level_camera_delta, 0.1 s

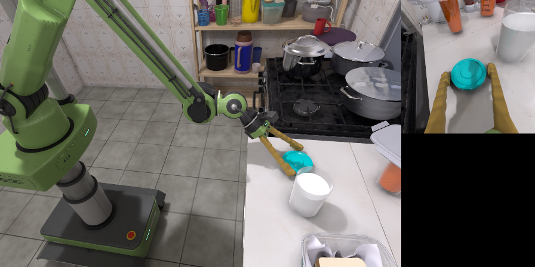R 251 574 464, 71 59 -39, -47 -1 -88, 96. Camera 594, -5 69 72, 100 7 0

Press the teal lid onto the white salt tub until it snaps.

R502501499
